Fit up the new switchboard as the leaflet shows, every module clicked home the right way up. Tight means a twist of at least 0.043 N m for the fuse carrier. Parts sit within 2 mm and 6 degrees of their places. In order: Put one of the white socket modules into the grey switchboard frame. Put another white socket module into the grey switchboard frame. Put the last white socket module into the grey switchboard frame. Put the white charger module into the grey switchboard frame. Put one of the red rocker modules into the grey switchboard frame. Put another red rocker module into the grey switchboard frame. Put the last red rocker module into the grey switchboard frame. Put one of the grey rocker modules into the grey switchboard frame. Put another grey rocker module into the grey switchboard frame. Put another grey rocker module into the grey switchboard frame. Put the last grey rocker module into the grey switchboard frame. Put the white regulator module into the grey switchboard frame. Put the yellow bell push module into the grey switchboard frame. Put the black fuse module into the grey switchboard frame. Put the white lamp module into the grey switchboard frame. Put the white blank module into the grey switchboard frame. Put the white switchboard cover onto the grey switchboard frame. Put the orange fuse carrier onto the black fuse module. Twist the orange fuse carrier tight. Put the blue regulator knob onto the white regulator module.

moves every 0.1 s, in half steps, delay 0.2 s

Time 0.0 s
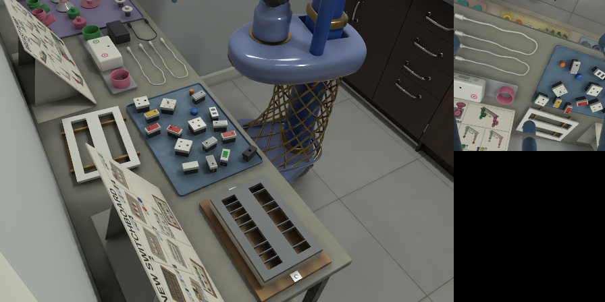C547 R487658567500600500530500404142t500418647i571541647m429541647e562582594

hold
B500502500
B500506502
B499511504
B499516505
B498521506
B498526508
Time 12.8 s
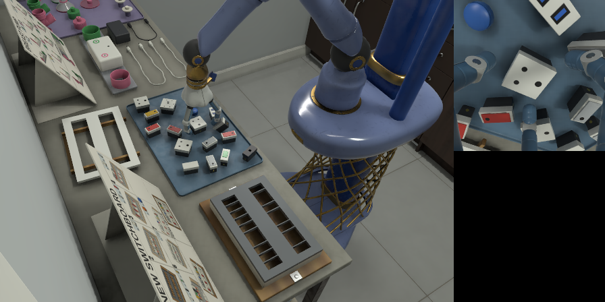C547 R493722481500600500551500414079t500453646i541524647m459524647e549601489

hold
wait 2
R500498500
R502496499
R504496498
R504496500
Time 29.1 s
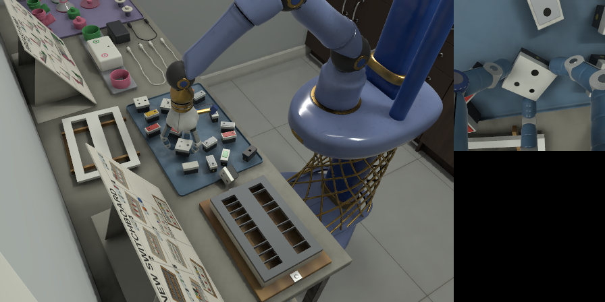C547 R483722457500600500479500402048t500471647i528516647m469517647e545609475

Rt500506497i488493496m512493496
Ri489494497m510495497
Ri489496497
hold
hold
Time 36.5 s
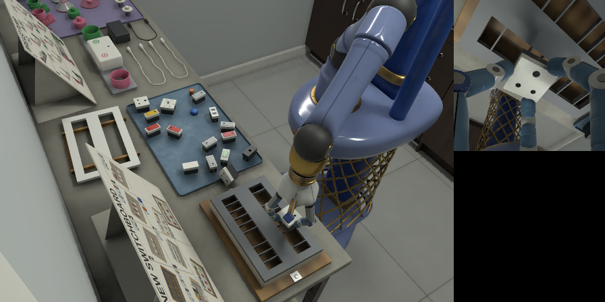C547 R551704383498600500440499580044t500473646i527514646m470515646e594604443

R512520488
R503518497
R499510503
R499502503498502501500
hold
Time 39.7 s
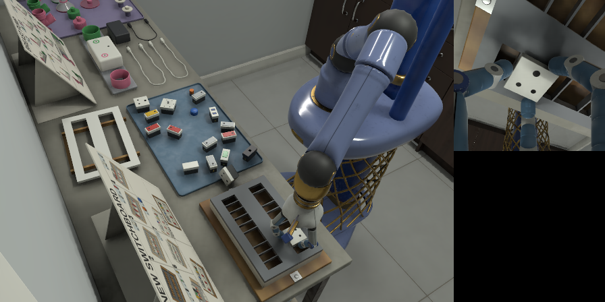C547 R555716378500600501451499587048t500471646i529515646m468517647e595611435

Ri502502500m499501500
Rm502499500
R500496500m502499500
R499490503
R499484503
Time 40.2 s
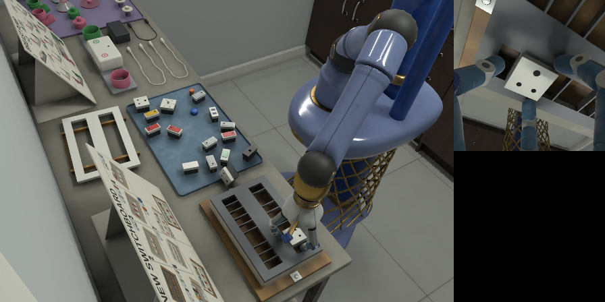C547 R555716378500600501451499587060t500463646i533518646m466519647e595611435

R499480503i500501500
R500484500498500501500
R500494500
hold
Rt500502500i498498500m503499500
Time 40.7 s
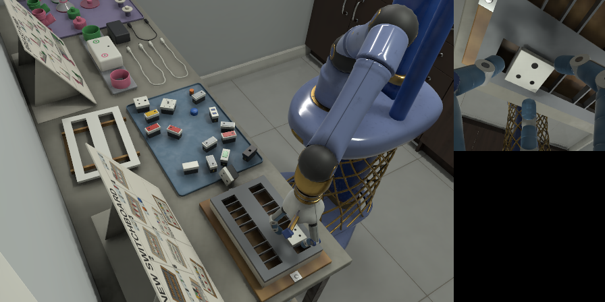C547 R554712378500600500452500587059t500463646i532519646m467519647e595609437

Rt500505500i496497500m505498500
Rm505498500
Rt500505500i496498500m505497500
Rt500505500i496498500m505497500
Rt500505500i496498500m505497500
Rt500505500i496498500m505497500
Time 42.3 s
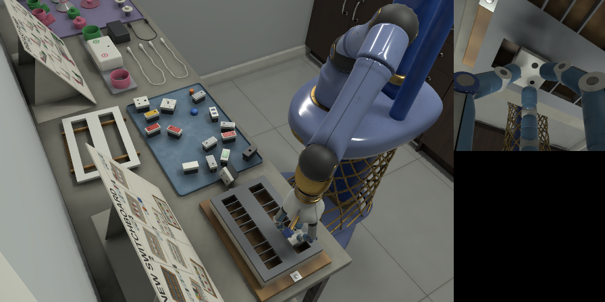C547 R554712378500600500451500587021t500482646i517510647m485509647e595609437

Rt500505500i496498500m505497500
Rt500505500i496498500m505497500
Rt500505500i496497500m505497500
Rt500505500i496497500m505497500
Rt500505500i495497500
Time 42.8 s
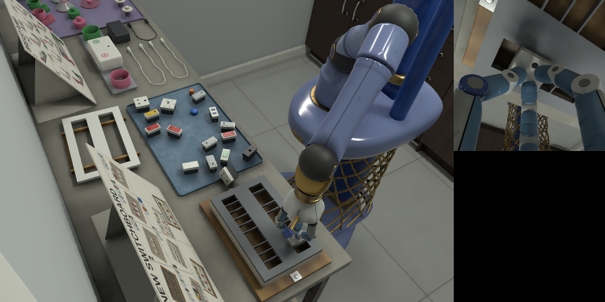C547 R554712378500600500451500587007t500489646i512507647m492505647e595609437

Rt500505500i495498500
Ri495497500
Rt500505497i495497497m506496496
Rt500507497i493496496m508495495
Rt500508496i492495495m509494494
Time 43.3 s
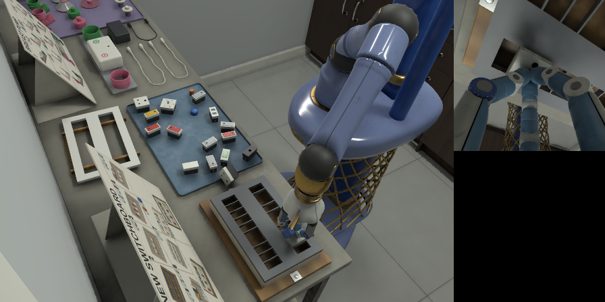C547 R554712378500600500451500587000t500493648i508504648m494504649e595609437

Rt500511495i488493493m513492492
Rt500509495i489494494m511492493
Ri490494494m511493493
hold
Rt500509495m512492492
Ri489493493
R500502500t500510495
R501504502
R501506502
R500506500
R500506500
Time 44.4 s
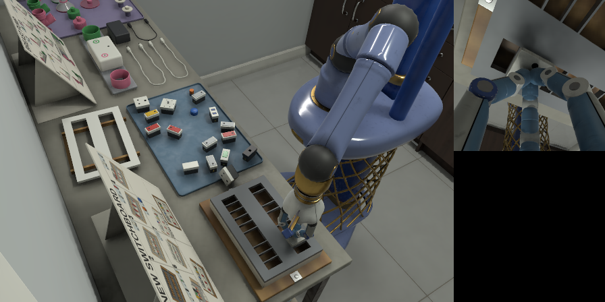C547 R554713379500600500451500587000t500494647i507504647m495504648e595609437

R500504500
R500504500
R500506500
hold
R500508500
R500510500
R500512500
R500514500
R499500498
hold
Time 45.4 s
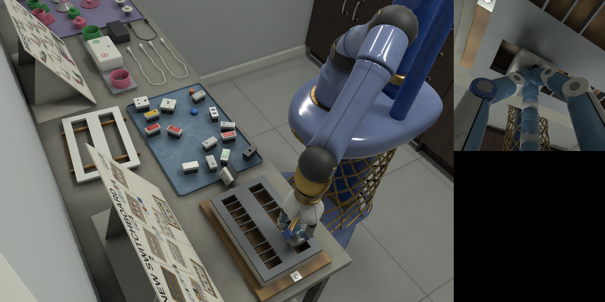C547 R554714379500600500451500587000t500494647i507504647m495504647e595610436

R500502500
hold
hold
hold
R498488505
R489474511500496500500
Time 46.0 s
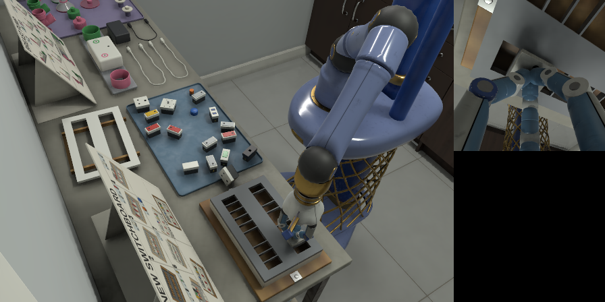C547 R554714378500600500451500587000t500494647i507504647m495504647e595610436

R474472526500490500500t500505496i493496495m508494494
R460476543500486500500t500502498i496498498m503497497
R450480558500482500500t500493499i504502499m494502499
R443484565502480499500t500498500i501501500m498500500
R442488568502478499500t500493500i505503500m494503500
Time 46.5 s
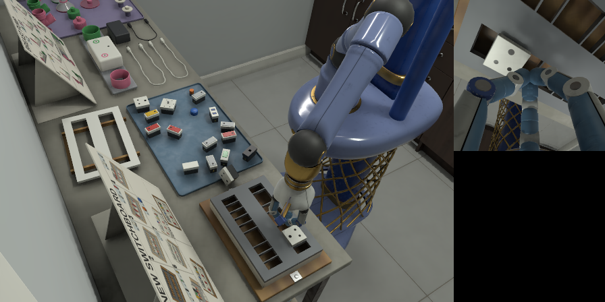C547 R548708386500600500444500583000t500493647i507504647m494504647e593606441

R442490568500478500500t500498500i503502500m497501500
R443492570500478500500t500492500i507504500m493504500
R443492570502478499500t500498500i502501500m498501500
R441494570502478499500t500494500i506503500m494504500
R441496570500478500500t500498500i502501500m498502500
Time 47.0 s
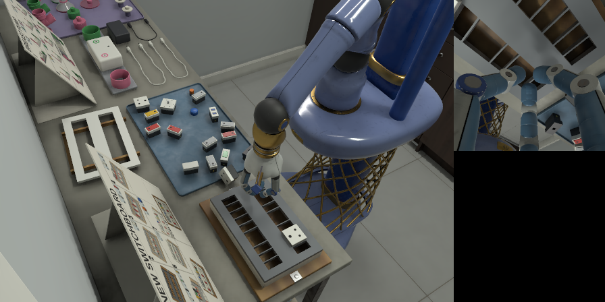C547 R532705405500600500428500569013t500485647i513507646m487507647e584599451

R443496570500478500500t500493500i507504500m493504500
R442496568501478502500t500489500i510506500m490506500
R444496567501478502500t500484500i514508500m486508500
R443498570502478499500t500483500i515509500m485509500
R441500570502478499500
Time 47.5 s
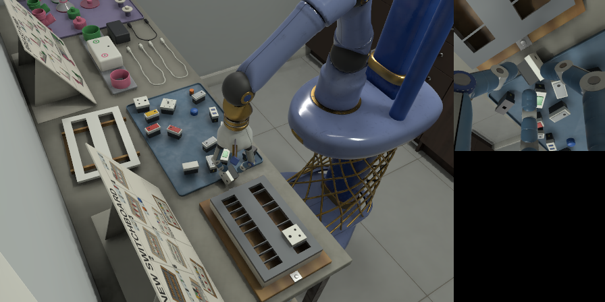C547 R515704424500600500415500552033t500475647i521512646m479512647e576597459

R438500569500478500500
R439500571500478500500
R441500570501478502500
R440500569501478502500
R437498568500478500500
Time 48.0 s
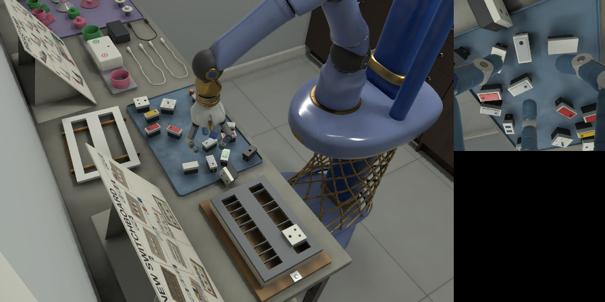C547 R499704444501600500405501532062t500461647i534520646m466520647e566598465

R437502568500478500500
R435504568501478502500
R439502567501478502500
R441502570500478500500
R441504572500478500500
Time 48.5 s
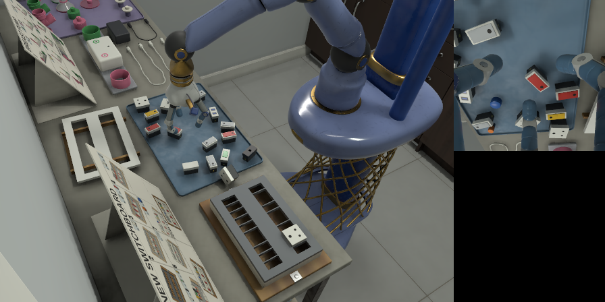C547 R481704463501600500401500511063t500461647i534520646m466520647e554602472

R443508570499478503500
R443510570499478503500
R440512569501478502500
R441514566501480502500
R443516565501480502500
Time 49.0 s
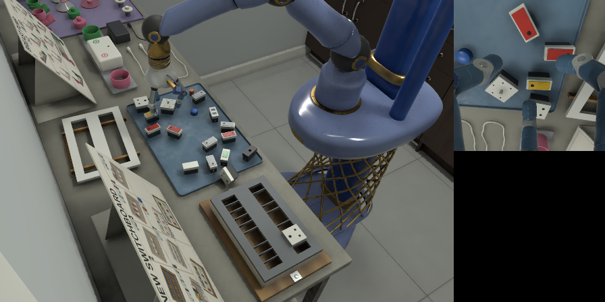C547 R465706483501600500401501489063t500461647i534520646m466520647e541610482

R443518565501478502500
R446522562500478500500
R456526551500484500500
R471528538499488503500
R483528522
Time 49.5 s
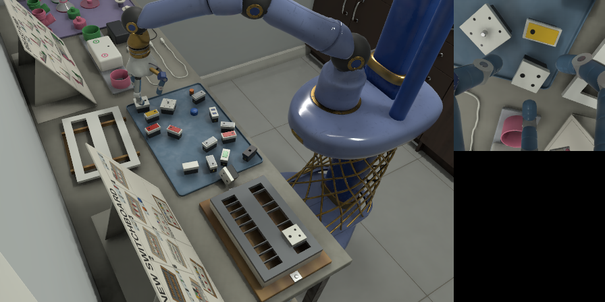C547 R450711501501600500405501469063t500461647i534520646m466520647e528625493

R493524509501498502500
R496512502
hold
hold
R499504498
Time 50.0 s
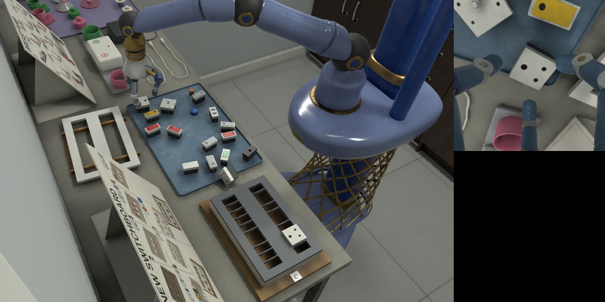C547 R446717505500600500406500465063t500461647i534520646m466520647e524633497

R497510497501498502500
R494514496
R497516497
R499516498
R500514500
R500512500
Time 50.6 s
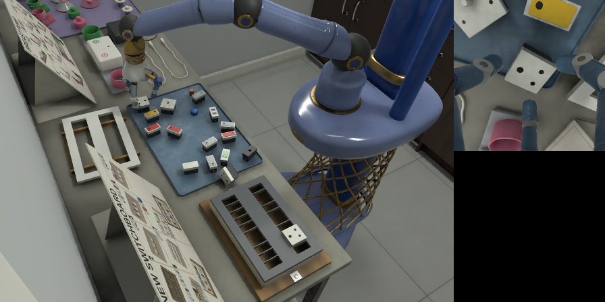C547 R445720504500600500407500464063t500461647i534520646m466520647e524635497

R498508501
hold
R500500500
Rt500503500i498499500m503498500
Rt500505500i496498500m504497500
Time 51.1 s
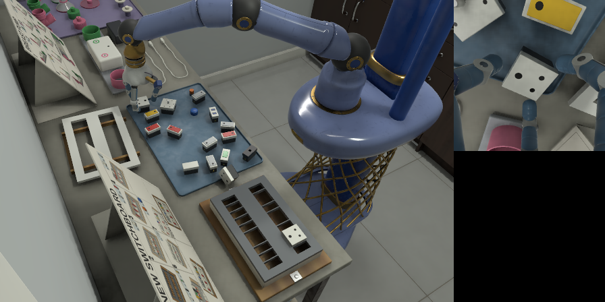C547 R445723504500600500407500464063t500461647i534520646m466520647e523636497

Rt500505500m504497500
Rt500505500i496498500m505497500
Rt500505500i496498500m505497500
Rt500505500i496498500m505498500
Rt500505500i501500500m501500500
Rt500505500i501500500m500501500
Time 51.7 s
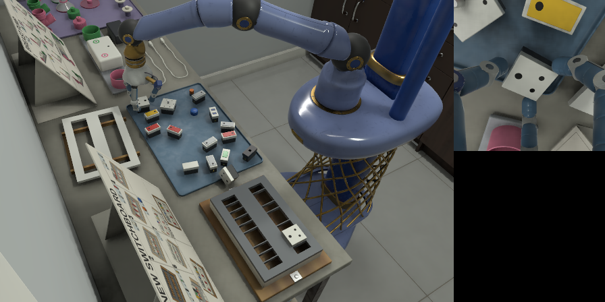C547 R445723504499600500407500464051t500468647i530517647m471516647e523636497

Rt500502499i496498499m505497498
Rt500504498i490494497m510494497
Rt500505498i486493496m513492496
Rt500506498i488495496m512495496
hold
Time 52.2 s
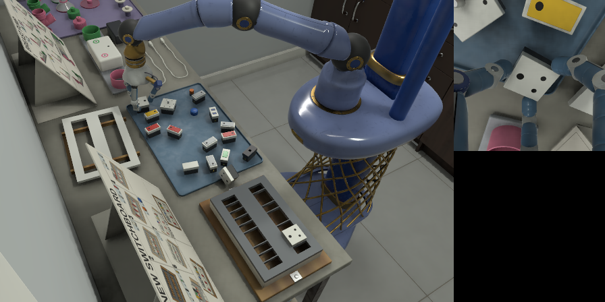C547 R445723504500600500407500464046t500472646i530516647m472515647e523636497

Ri489496497
hold
R500498500m511497497
R500486500
R500470500
R501452497
R504442494500496500500i488497496
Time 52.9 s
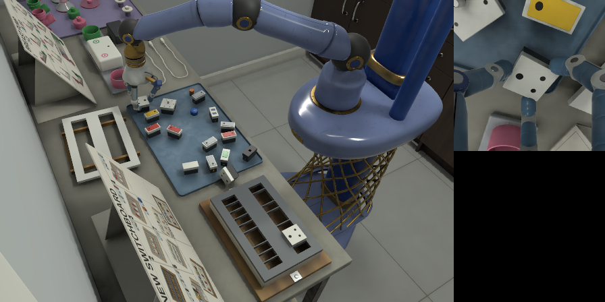C547 R445721504500600500407500464045t500472646i529515646m473514647e523636497

R516450480500484500500e519462483
R531464465499472498500
R535474459500466500500
R536482461500466500500
R538486462499466498500
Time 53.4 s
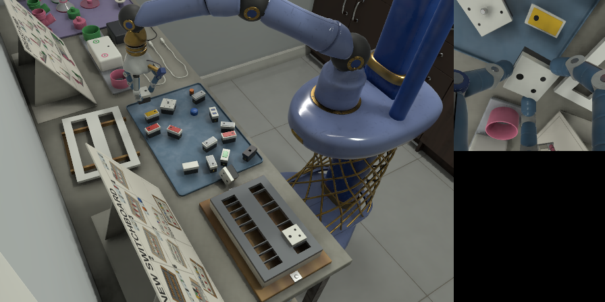C547 R449709500499600500412499453045t500473646i528516646m473515647e528626494

R538488460499466498500
R538490462500466500500i489497497m512497496
R539490460500466500500
R539492460502466499500
R538492460501466497500
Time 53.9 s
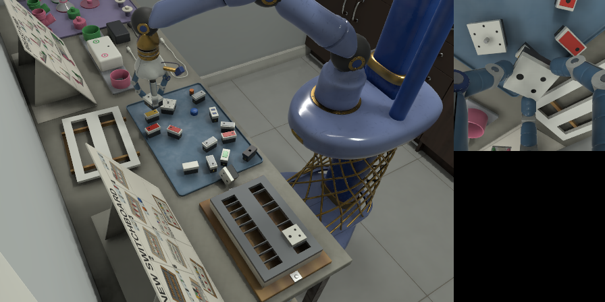C547 R459705489499600499432499427044t500473646i528516646m473515647e536614490

R538492460499466498500
R536492461500466500500
R536494461500466500500
R536494461499466498500
R536496461499466498500t500503499i488497497m512497496
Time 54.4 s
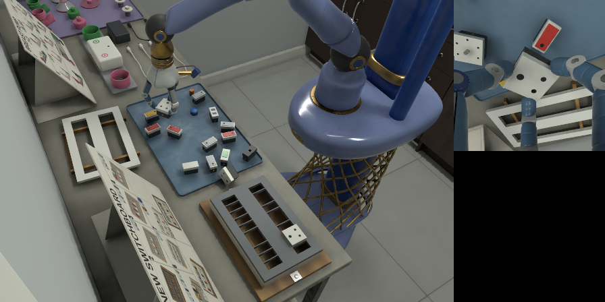C547 R470703478499600500460499408044t500473646i529516646m473515647e544606487

R536498461500466500500
R536496461500466500500
R537496459499466498500m512498496
R537498459499466498500
R537498459500466500500
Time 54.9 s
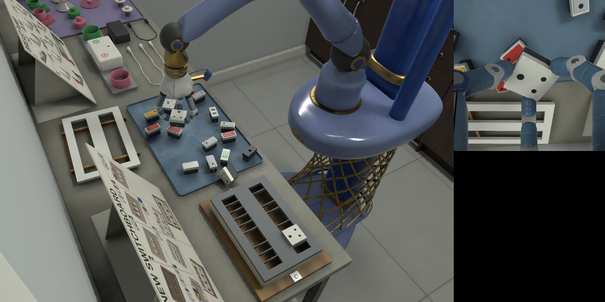C547 R480702467499600499492499400045t500473646i529517646m473515646e550601485

R536498461500468500500
R538498460500466500500i488498497
R538498460500466500500
R538498460499466498500
R537496459499466498500
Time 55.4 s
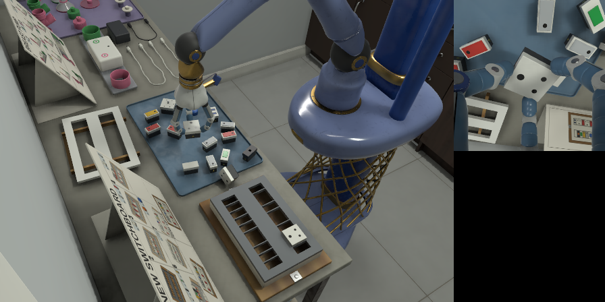C547 R490702455499600499525499403045t500473646i529517646m473515646e555598484

R537496459500466500500
R537498459500466500500t500502499
R538500460500466500500
R538502462500466500500m513498497
R538502462500466500500
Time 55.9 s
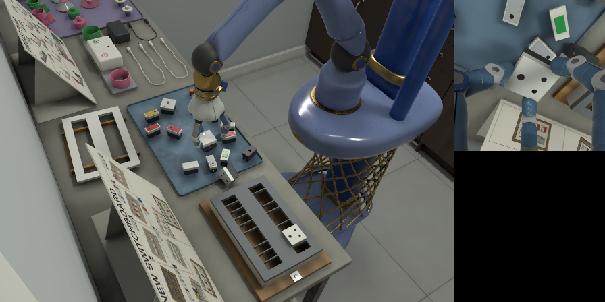C547 R501701444499600499555499417045t500473646i529517646m473515646e559596482

R536502461499468498500
R536500461499466498500
R537500463500466500500
R537500463500468500500i487497497
R538500460500466500500m513497496
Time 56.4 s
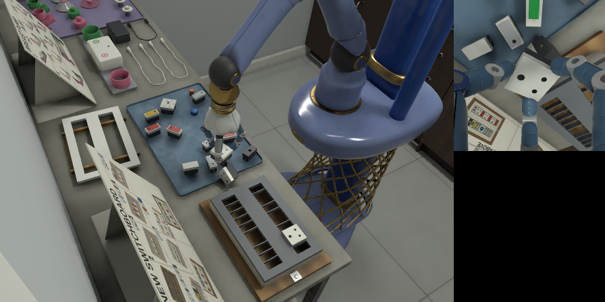C547 R511702433500600499580499439045t500473645i529517646m473516647e562595479

R538502460500466500500
R537502459497466499500
R535502459497466499500
R533502460500466500500
R535502459500466500500t500502500i487497496
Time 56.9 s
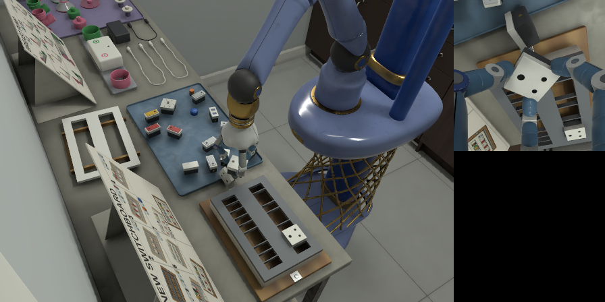C547 R522702422500600499595499469045t500473645i529517647m473516647e563595476

R537504459500466500500
R537504459500466500500
R537504459498466501500e505506476
R536502461498466501500
R538502460500468500500
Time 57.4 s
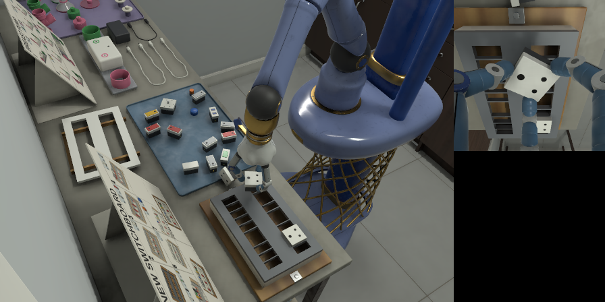C547 R531704410501600499600499502045t500473646i528517647m473516647e563597471

R538504460500468500500
R539508460497466499500
R536512461497466499500
R530514468500472500500
R522514475500480500500
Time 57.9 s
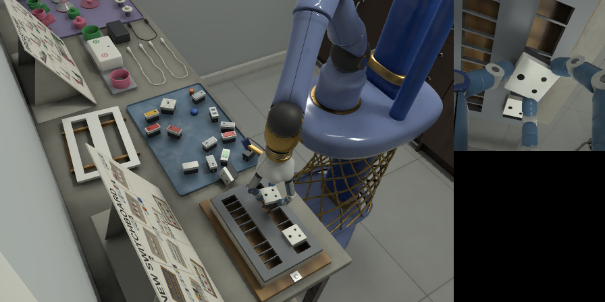C547 R542705399501600499594500534045t500473646i528517646m473516647e563599465

R514516487500488500500
R505516496
R502510499498498501500
R500502500
R498500501500500500500
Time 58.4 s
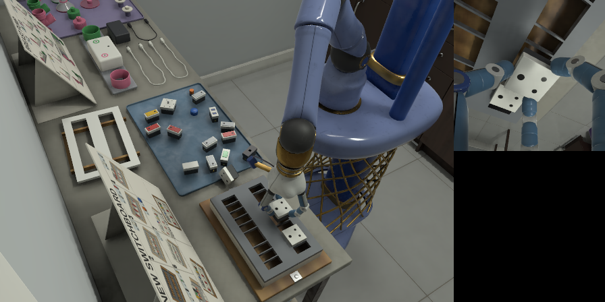C547 R547709393501600499587499549045t500473646i528517646m473516647e562603460

hold
hold
R499500503
R497504503
R496508502502502499500
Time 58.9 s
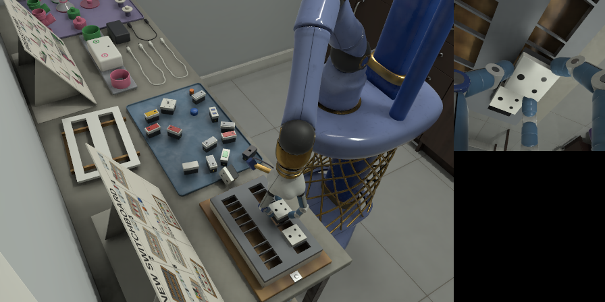C547 R547710393501600499587500550045t500473646i528517646m473516647e562603460

R498508501
R500508500500500500500
R503508501
R501508502
R500508500
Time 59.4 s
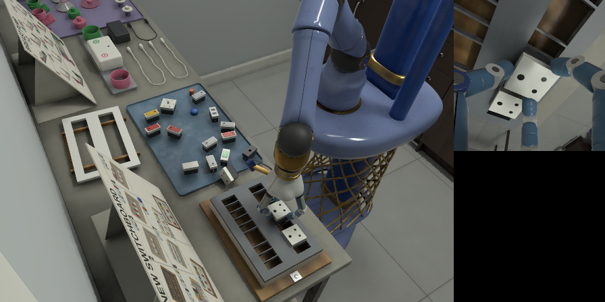C547 R546712394501600499587499549045t500473646i528517646m473516647e561604459

R500508500
R500508500
R500510500
R500510500
hold
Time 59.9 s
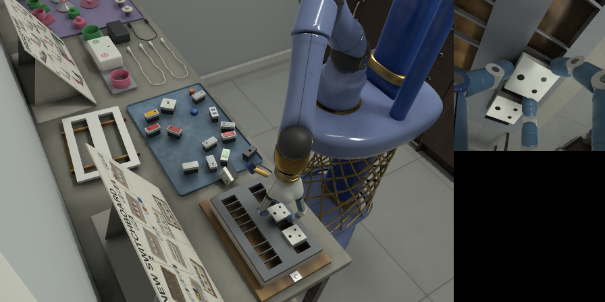C547 R546714394501600500587499549045t500473646i528517646m473516647e561605459

hold
hold
Rt500501499i494499498m507499498
Rt500501500i499500500m501500500
Rt500499500i501500500m499500500
Rt500498500i501501500m499501500
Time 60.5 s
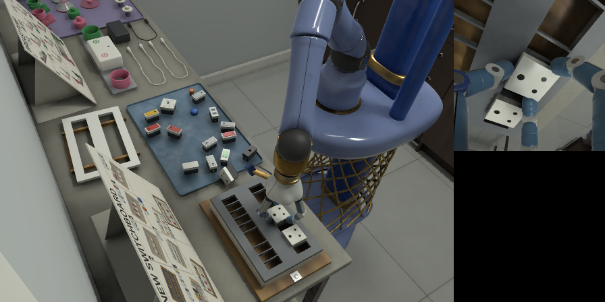C547 R546716394501600500587499549045t500473646i529517646m473516647e560605458

Rt500497500i501501500m498501500
Rt500497500i502502500m498502500
Rt500492501i505503500m495503500
Ri504502500m497502500
Ri502501500
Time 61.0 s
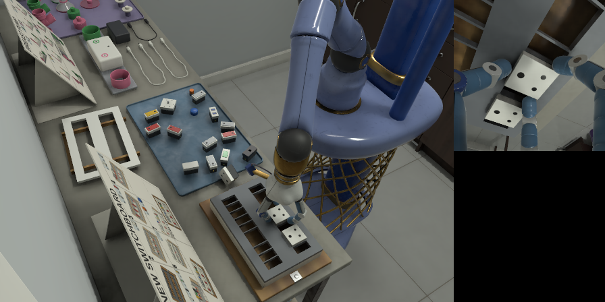C547 R546716394501600500587499549052t500470646i531518647m470517647e560605458

Rt500497500i499499500
R500496500
R501488502
R501482502
R503480501501500502500
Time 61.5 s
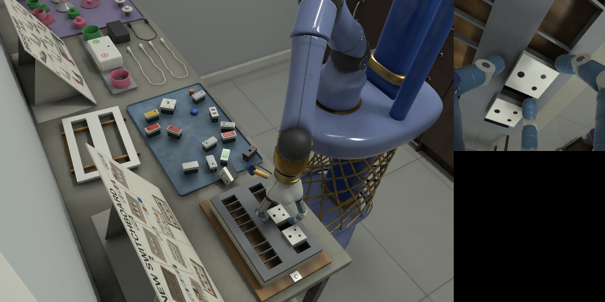C547 R546715394501600500587499549060t500462647i533519647m467519647e560605458

R503484501
hold
hold
Rt500503500i497498500m503498500
Rt500505500i495497500m505497500
Rt500505500
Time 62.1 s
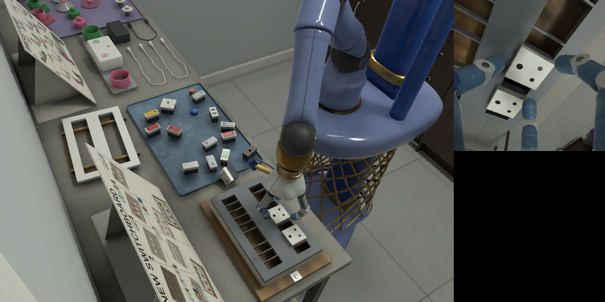C547 R547712394500600500587500549060t500462647i533519647m467519647e562603460

Rt500505500i495497500m505497500
Rt500505500i495497500m505497500
Rt500505500m505497500
Rt500505500i495497500m505497500
Rt500505500i495497500m505497500
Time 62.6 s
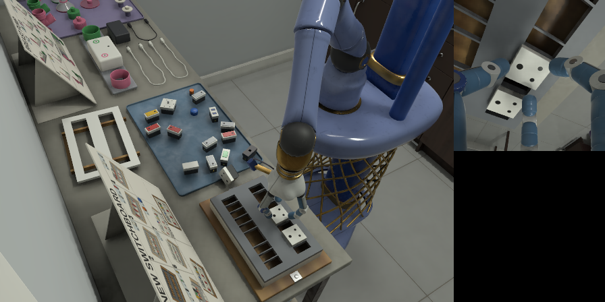C547 R547712394500600500587500549045t500469647i527515647m474515647e562603460

Rt500505500m505497500
Rt500505500i495497500m505497500
Rt500505500i495497500m505497500
Rt500505500i495497500m506497500
Rt500505500i495497500m506497500
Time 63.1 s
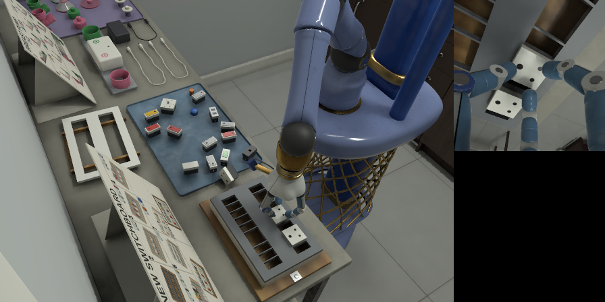C547 R547712394500600500587500549030t500477647i520512647m481511647e562603460

Rt500505500i495497500m506497499
Rt500505500i495497500m506496499
Rt500505500i495497500m505497500
Rt500505500i495497500m504497500
Rt500505500i495497500m505497500
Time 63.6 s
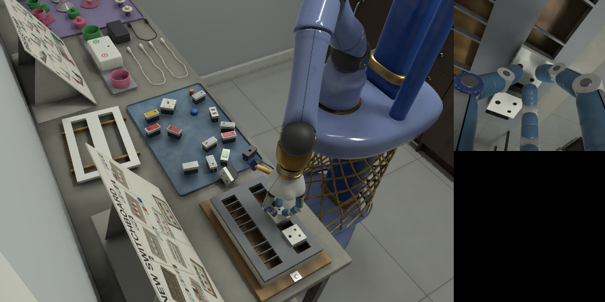C547 R547712394500600500587500549013t500485647i513508647m489507647e562603460

Rt500505500i495497500m505497500
Rt500505500i495497500
Rt500506499i495498499m503498499
Rt500505498i493496496m507496496
Rt500508496i489494493m511493493
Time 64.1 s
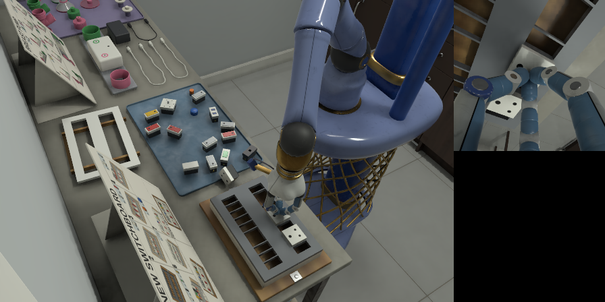C547 R547712394500600500587500549001t500491647i508504648m494504648e562603460

Rt500509495i487492492m513492492
Rt500509495
Ri488493493
R500502500
R500504500
R498506501
R498506501
R500506500
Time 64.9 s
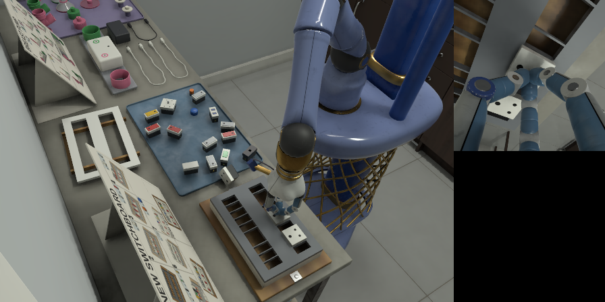C547 R547712394500600500587500549000t500493647i506503647m494503647e562603459

R500508500
R500508500
R500506500
R500510500
R500512500
R498516501
